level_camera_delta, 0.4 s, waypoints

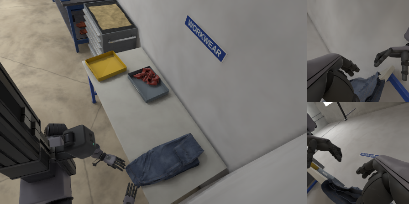R 64 1594 280, 16 47 87, 8 -88 46, 96, tips 15 -9 124, 26 102 126, 5 102 125, -16 102 122, -38 96 106. L -33 1565 426, 70 63 -32, -58 77 26, 96, tips 15 8 124, 26 -102 125, 5 -102 125, -16 -102 121, -39 -98 105. Base. Camera 2415, 13 81 57, 99 -16 0

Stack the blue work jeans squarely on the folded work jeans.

R499504501500500500499t500500500i499499500m500500500r500500500l499503498 L501547493491498481501t500501499i500500500m500500500r500500501l500499499 B500500500
